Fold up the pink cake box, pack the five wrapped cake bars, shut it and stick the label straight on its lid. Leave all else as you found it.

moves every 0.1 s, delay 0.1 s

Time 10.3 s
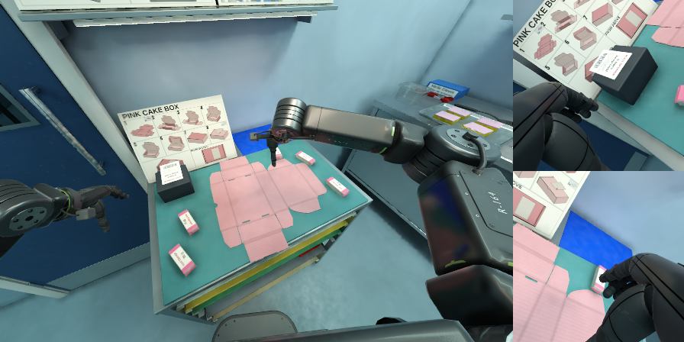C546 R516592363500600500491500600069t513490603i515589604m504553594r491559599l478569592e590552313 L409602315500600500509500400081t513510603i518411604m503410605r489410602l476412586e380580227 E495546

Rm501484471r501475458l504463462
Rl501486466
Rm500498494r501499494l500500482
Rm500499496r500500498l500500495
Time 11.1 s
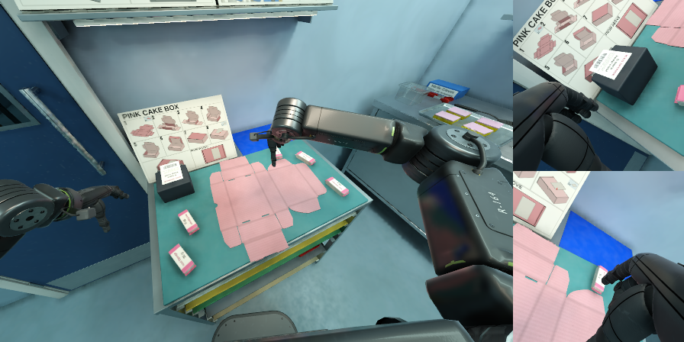C546 R516591363500600500491500600061t513489603i513589604m505536562r492534556l482532550e590552313 L409602315500600500509500400081t513510603i518411604m503410605r489410602l476412586e380580227 E495546

L511521516499502488500e510525514
L519527524499504485500e514532521
L530532531500507482500e519537529
L545535540500510481500e524541540
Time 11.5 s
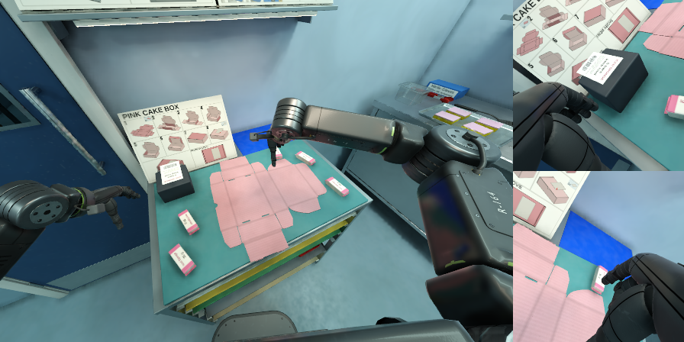C546 R516592363500600500491500600061t513489603i513589604m505536562r492534556l482532550e590552313 L413609321513599498507497400081t513510603i518411604m503410605r489410602l476412586e382586230 E495546

L562535548500514480500e529540552
L581532555501519481500e535536565
L599525558503523483500e540528575
L614517558504528487500e545516584
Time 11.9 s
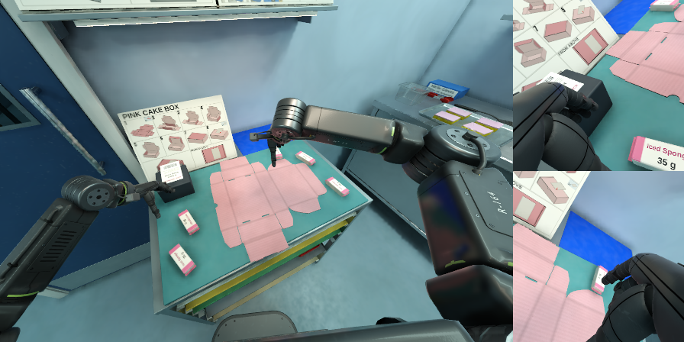C546 R516592363500600500491500600060t513489603i513589604m505536562r492534556l482532550e590552313 L436621338535593492487496401081t513510603i518411604m503410605r489410602l476412586e394601251 E495546

L624508554506531493500e549502589
L626500547508532499500e552487590
L622494540510532506500e554473587
L610491533513531511500e554462580
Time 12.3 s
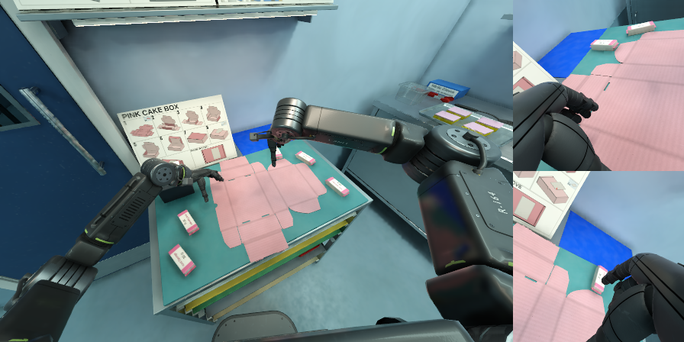C546 R516592363500600500491500600060t513489603i513589604m505536562r492534556l482532550e590552313 L470624353537591485458502409081t513510603i518411604m503410605r489410602l476412586e405601271 E495546

L594490527515529516500e552453571
L576489524516525519500e549448560
L557489522516521520500e544447549
L541488521515517520500e540451538
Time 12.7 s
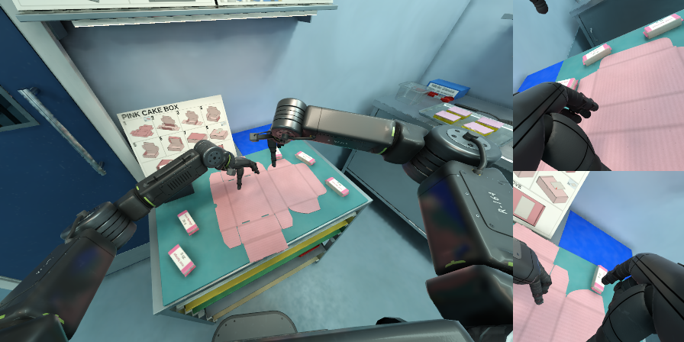C546 R516592363500600500491500600060t513489603i513589604m505536562r492534556l482532550e590552313 L498622362517598489432504427081t513510603i518411604m503410605r489410602l476412586e421588295 E495546

L527489519514513518500e533457528
L517490516512509514500e525466519
L509492511508506510500e517477511
L504494506505503505500e510487506
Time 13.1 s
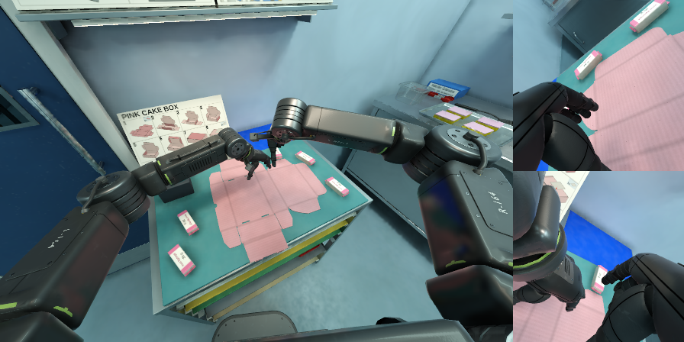C546 R516592363500600500491500600060t513489603i513589604m505536562r492534556l482532550e590552313 L507618369497600503421499438081t513510603i518411604m503410605r489410602l476412586e432572306 E495546

hold
hold
hold
hold
hold
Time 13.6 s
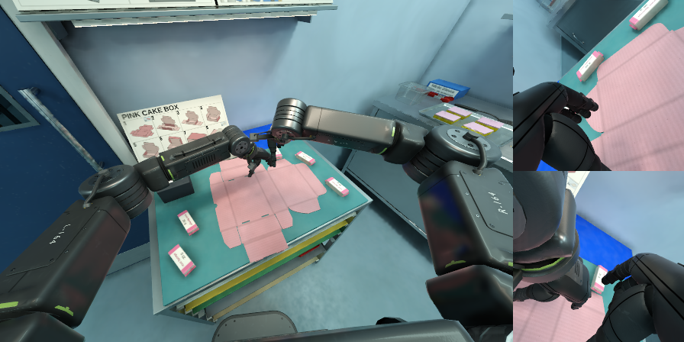C546 R516592363500600500491500600060t513489603i513589604m505536562r492534556l482532550e590552313 L507618370495600505421499439081t513510603i518411604m503410605r489410602l476412586e433571307 E495546

hold
L499499497
hold
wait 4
R499500497498501503500
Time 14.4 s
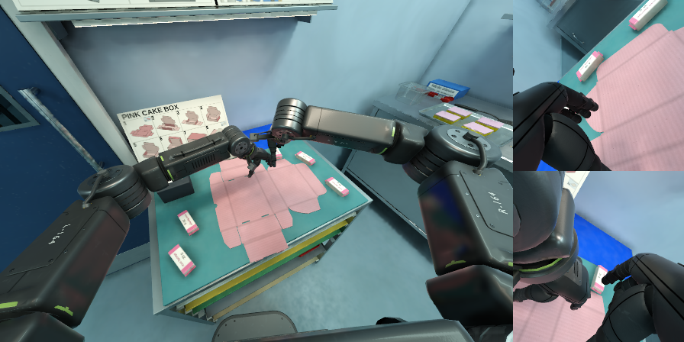C546 R516592363500600500491500600060t513489603i513589604m505536562r492534556l482532550e590552313 L507618370495600505421499439081t513510603i518411604m503410605r489410602l476412586e433571307 E495546

R497500494495504508500
R495500489490507515500e508502497
R493498485485511522500e512500494
R490495480480515530500e516499492
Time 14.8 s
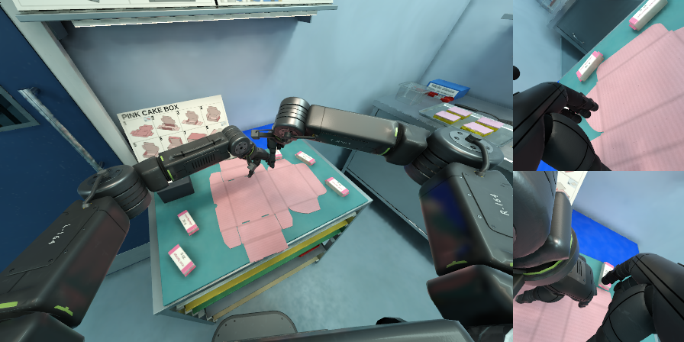C546 R515592360487599491497508600060t513489603i513589604m505536562r492534556l482532550e592553311 L507618370495600505421499439081t513510603i518411604m503410605r489410602l476412586e433571306 E495546

R487489476474520538500e520500489
R483482472467525544500e523502486 Le502501501
R480472469459529550500e525503484
R479462469452533555500e526503482
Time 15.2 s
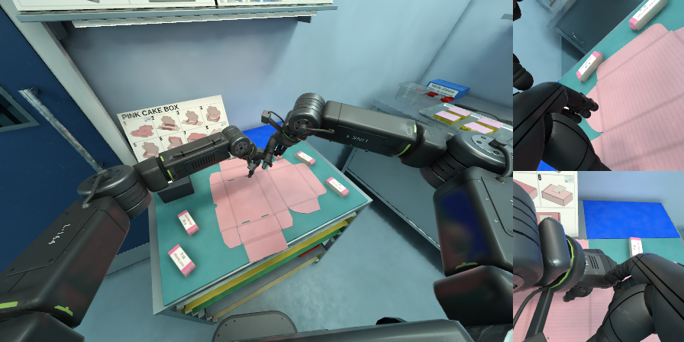C546 R510588353449582474509535593060t513489603i513589604m505536562r492534556l482532550e597553309 L507618370495600505421499439081t513510603i518411604m503410605r489410602l476412586e433571307 E495546

R481450473444537559500e528505479
R480440476435540563500e527509478
R474439475426539566500e522514481
R472444477417538567500e514521486
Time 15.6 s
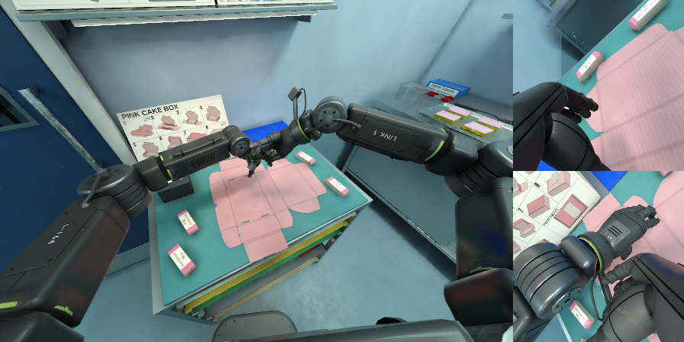C546 R501571344404514475499585552060t513489603i513589604m505536562r492534556l482532550e605553302 L507618370495600505421499439081t513510603i518411604m503410605r489410602l476412586e433571307 E495546

R478454487407538566500
R492469501398538563500
R507489511392537560500
R519513516390536557500
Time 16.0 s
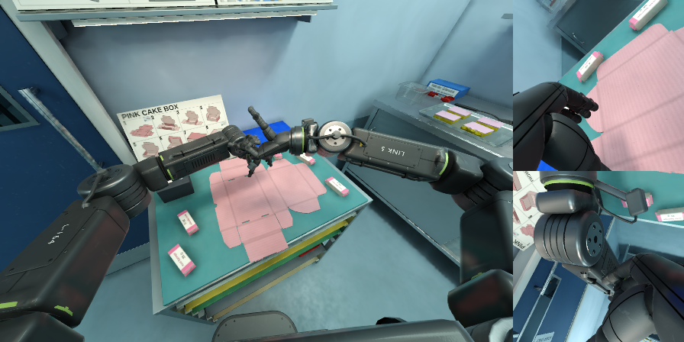C546 R496554344428452550433566466060t513489603i513589604m505536562r492534556l482532550e610560298 L507618370495600505421499439081t513510603i518411604m503410605r489410602l476412586e433571307 E495546

R526536514392536554500e505527489
R530556506396536550500e505523489
R533572495402538545500e506521488
R536585483406540539500e506518487
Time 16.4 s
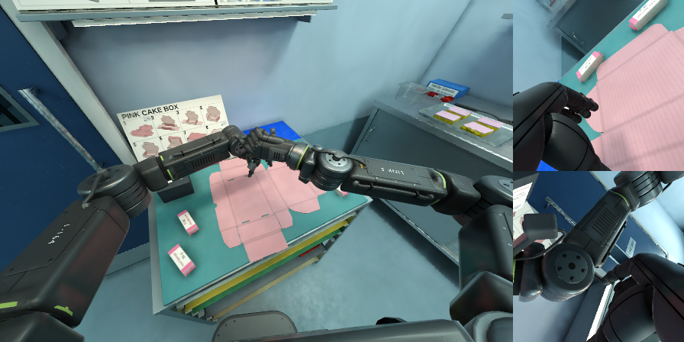C546 R505567349468506594406483469060t513489603i513589604m505536562r492534556l482532550e612566295 L507618370495600505421499439081t513510603i518411604m503410605r489410602l476412586e433571307 E495546

R538593472412542532500e507517486
R539593463419542525500e507514486
R537585457429540518500e507512486
R532572455441536512500e507510488
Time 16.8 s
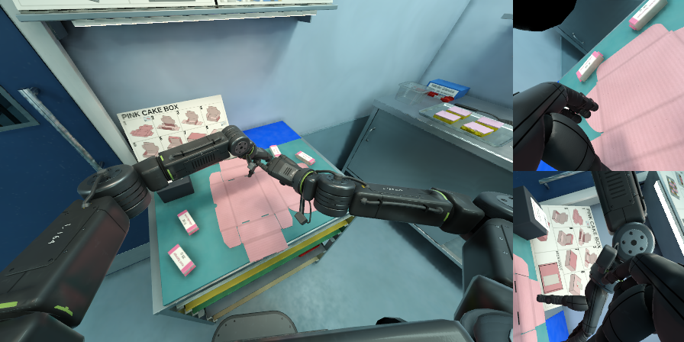C546 R519601339490584554425458552060t513489603i513589604m505536562r492534556l482532550e615573289 L507618370495600505421499439081t513510603i518411604m503410605r489410602l476412586e433571307 E495546

R527556458453530507500e504507490
R520540465465523504500e503505493
R513525475477516502500e502503496
hold
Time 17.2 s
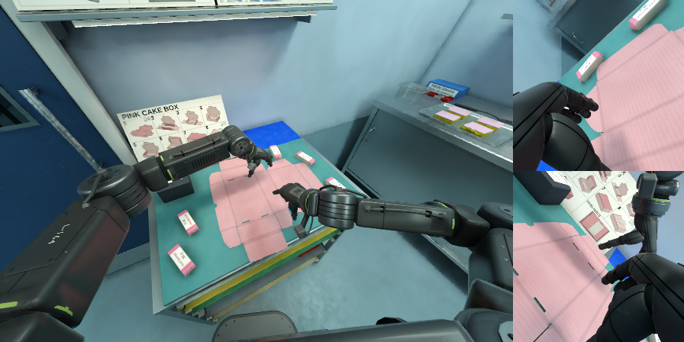C546 R526615328493598518445481582060t513489603i513589604m505536562r492534556l482532550e616574286 L507618370495600505421499439081t513510603i518411604m503410605r489410602l476412586e433571307 E495546

hold
hold
R499500498
hold
hold
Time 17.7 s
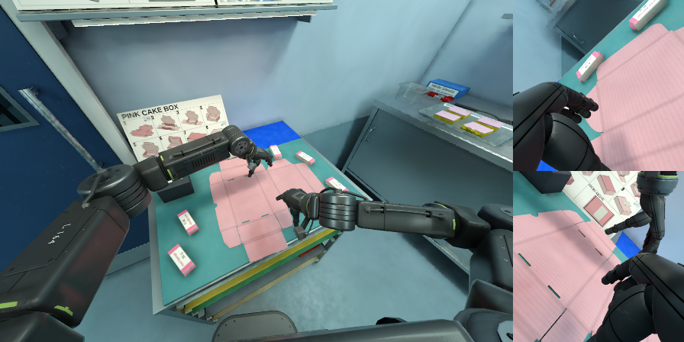C546 R527618325493599511450487586060t513489603i513589604m505536562r492534556l482532550e617575286 L507618370495600505421499439081t513510603i518411604m503410605r489410602l476412586e433571307 E495546

hold
hold
R499499498
hold
hold
R499499498
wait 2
R499513499t500505501i500491499 L499519499
R499528499t500509500i500485492 L499538499
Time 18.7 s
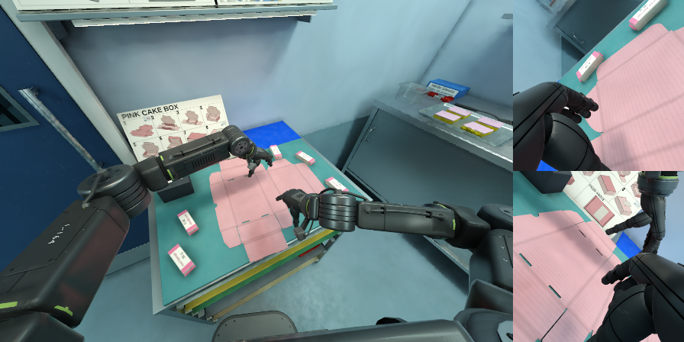C546 R527618325493599511450487586058t513491604i513586604m505536562r492534556l482532550e616575286 L507619370495600505421499439081t513510603i518411604m503410605r489410602l476412586e433571307 E495546

R499540498499500499500t500511495i500484488 L499554499
R499542498t500513489i500489489 L499557499501500501500
R499531498t500512487i500497494 L499543498
Rt500510491i500497498
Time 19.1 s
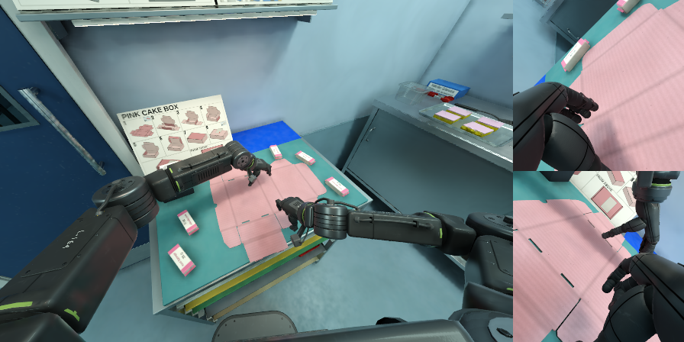C546 R527629325494599510450488586035t513505597i513569592m505536562r492534556l482532550e615579284 L507634370495600505421499439081t513510603i518411604m503410605r489410602l476412586e435578305 E495546

Rt500504496i501497500 L499509498
Rt500502499i500499500
Rt500502499i501495499l500500499
R499500499t500501500i500499500l500501500
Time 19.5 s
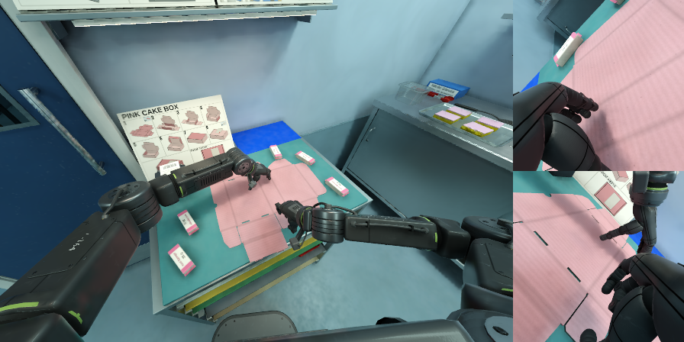C546 R527632324494599510450489586026t513512591i513566591m505536562r492534556l482532550e615581284 L507638370494600505421499439081t513510603i518411604m503410605r489410602l476412586e437581304 E495546

R499503500t500501500 L499501499
R499518502499500499500 L500506499
R499532504497500498500 L500513500
R499536505496500498500e491511505 L500517500
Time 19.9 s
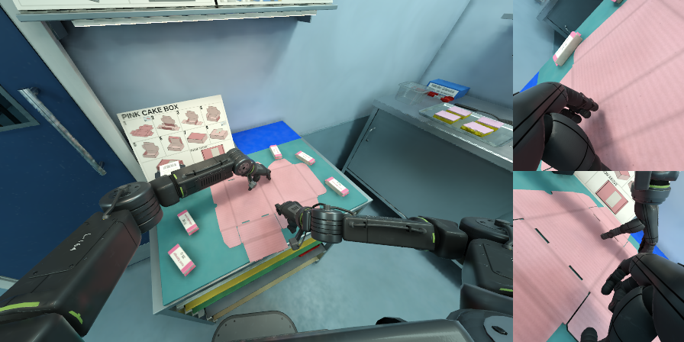C546 R527637325495599509450490586025t513513591i513565592m505536562r492534555l482533550e614583284 L507639370494600505421499439081t513510603i518411604m503410605r489410602l476412586e437582304 E495546

R499529504496500498500 L500518500
R499519503 L500513499
R498510503
R498506506499500499500
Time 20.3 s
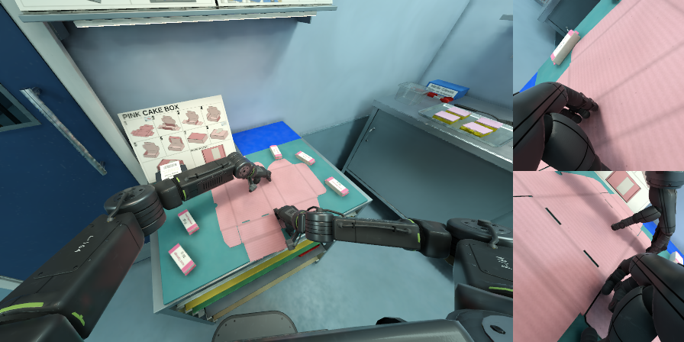C545 R527644327497600505450494586025t513513591i513565592m505536562r492534555l482533550e612585287 L508642372496600507421501439081t512511603i518411604m503411604r489410602l476412586e439583305 E495546

R497502509 Lm501499502
R497501511
R496501511
Ri499502501 L498511499497500502500m502498502
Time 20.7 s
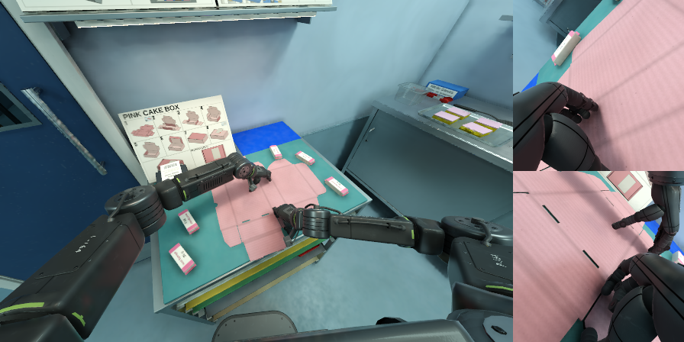C545 R526645330497600505449494586025t513512591i514564591m505536562r492534555l482533550e611586288 L508642372496600508421502439081t512511603i518411604m503411604r489410602l476412586e439584305 E495546

R498501506
Ri500502500 Lt502499500m502498502
Rt499504499
Lm503498502
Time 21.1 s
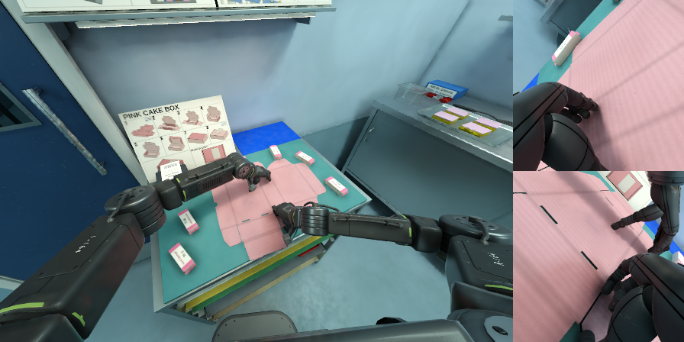C545 R526644331497600505449495586028t514510591i513566591m505536562r492534555l482533550e610586289 L507642372497600508421502439081t511511603i518411604m502410605r489410602l476412586e438584305 E495546

Rt499505498
Ri500499500 Lt503499501
Rt499504499
Rt499505499i500496499m501500499r500500499l500500499 Lm503499502
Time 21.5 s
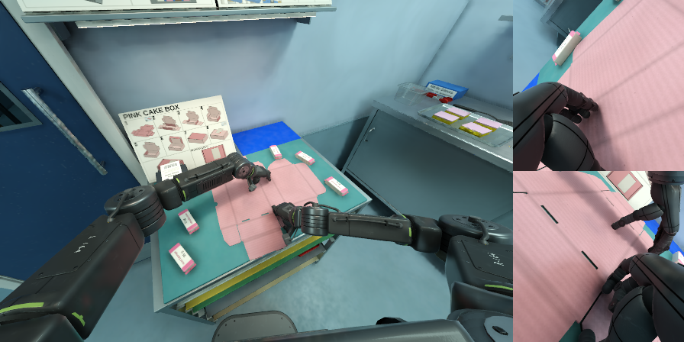C545 R526645331498600505449495586028t514511591i513567591m505536562r492534555l482533550e610586289 L507642372497600508421502439081t511510603i518411604m502410605r489410602l476412586e438584305 E495546

Rt499508499i500494499m501500497r500500497l500500498 Lm504499502
R499501504i501494498 Lt504500500
R499501505t500502499i499503501m500500501r500500501l500499501
R500501502500500500500t500503499i499505501r500500502l500500501 L500501502500500500500m504500501
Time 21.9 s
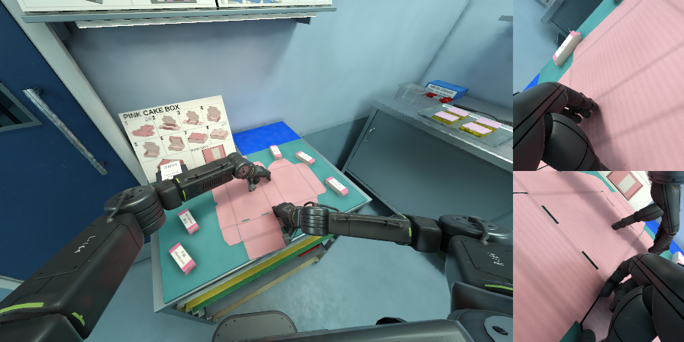C545 R526644331498600505450495586025t514511591i514561590m506536560r492534553l482533548e610586289 L507641372497600508421503439081t512510603i518411604m503409606r489410602l476412586e438584305 E495546

Lt504501500
Rt500504499
Rt498504499
Lt503500500m501501500
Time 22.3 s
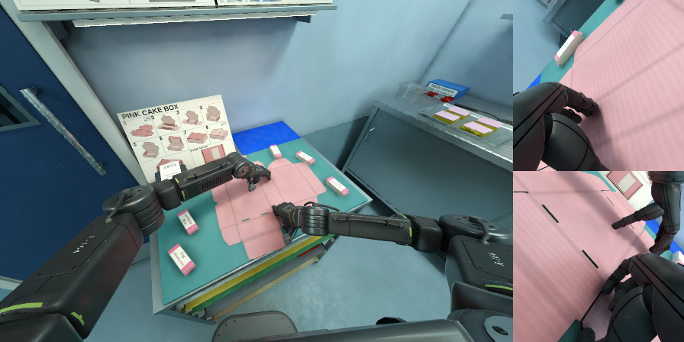C546 R526644330497600504449495586027t515512591i513566591m505536562r492534555l482533550e610586288 L507641372497600509421503439081t513511603i518411604m506409606r489410602l476412586e437584304 E495546

L500502497m500502500
R499501501t498504499 L500506496498500501500
R499501503501500500500i500499501 L500512495496500502500t503499500
R498501504 L500514494495500503500m500503500
Lt503498500m500504500
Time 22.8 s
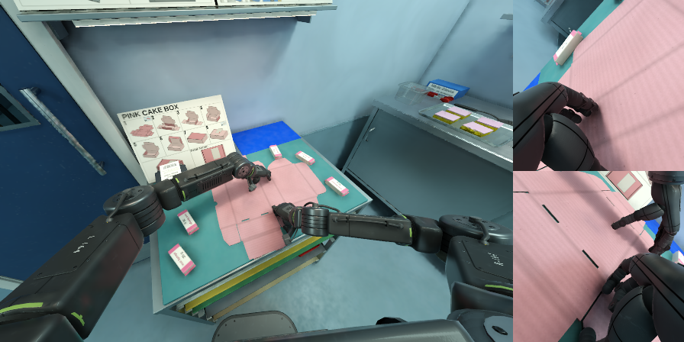C545 R526645330497600505450494586026t514512591i513566591m505536562r492534555l482533550e610586288 L507642372497600508421502439081t512511603i518411604m504407605r489410602l476412586e439584305 E495546

R499500504501500501500t498504498 Lm501506501
R499498504502499502500t498505498 Lt506498500
R499495503505500503500 Lt507497501m503508503
R499492503508500505500 Lm504509503
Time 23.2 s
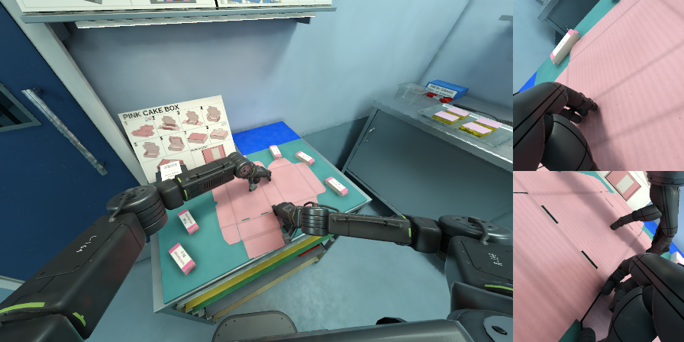C545 R526644331497600506450493586026t514512591i513565592m505536562r492534555l482533550e610586289 L508642372496600506421501439081t510510602i517410604m501406603r489410602l476412586e439584305 E495546

R499488503512500507500 Lt508496502m504510504
R500485504515500509500t498506497 Lt508496501i501502501m504510504
R499484504516500509500i500500499 Lt509496501i502502501m504511504
R499485506514500508500t498506496 Lt509497501m505512504
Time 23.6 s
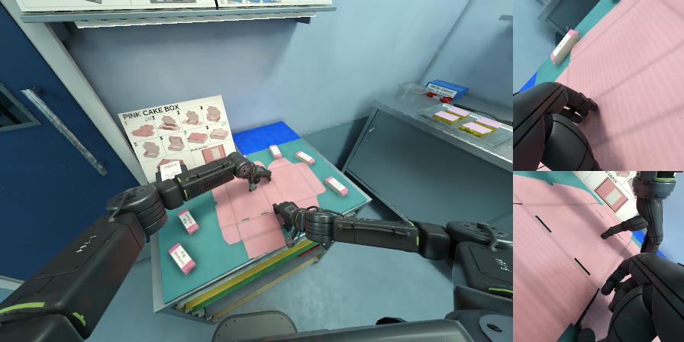C545 R526641331490598516451481585027t514512591i513565592m505536562r492534555l482533550e613587285 L507642372496600507421501439081t511510603i517410604m502406604r489410602l476412586e439584305 E495546

R496483509511499506500 Lm505513504
R495481514t497503498i500499500 Lm505514504
R494480518t498500500i500495500 Lm505514504
R494483520t499498501 Lm506515503
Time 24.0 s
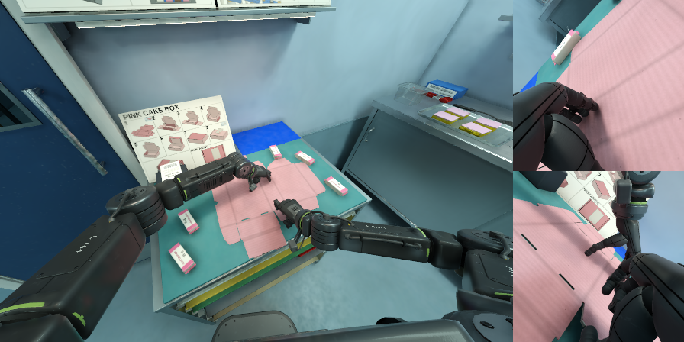C545 R525634333483594529452467581024t514514590i513565591m505536562r492534555l482533550e615586283 L507642373496600507421501439081t514511603i518411604m502407605r489410602l476412586e439584306 E495546

R493487523i500495501 Lm506516503
R492490526t499504500i500497499 Li500501500
R490494531t499508499i500496498m500500498r500500499l501500499e488498518 Lm506517503
R488500534t499509499i501495498r500500498l501500498e485501519 Lt505497500m506518503
